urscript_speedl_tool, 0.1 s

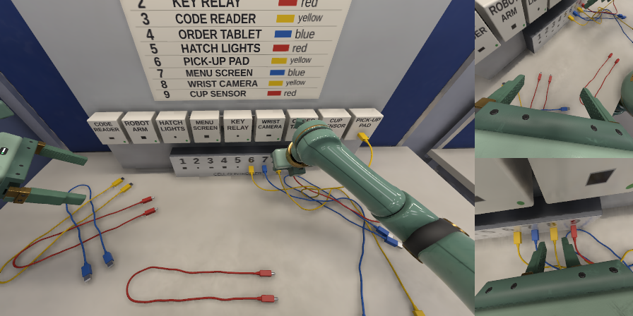R 143 409 382, -7 87 49, 99 0 14, 31. L -334 287 237, 55 77 32, 50 0 -87, 110. Base. Head -3 44. Camera 503, 0 70 72, 100 0 0

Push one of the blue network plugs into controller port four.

speedl(in_tool([-0.072, 0.020, -0.088, 0.35, 0.02, -0.61]), a=5) # right
rq_move(183) # right
speedl(in_tool([0.000, 0.000, 0.000, 0.00, 0.00, 0.00]), a=5) # left
rq_move(0) # left
set_base([0.000, 0.000, 0.00])
set_head([0.00, 0.00])
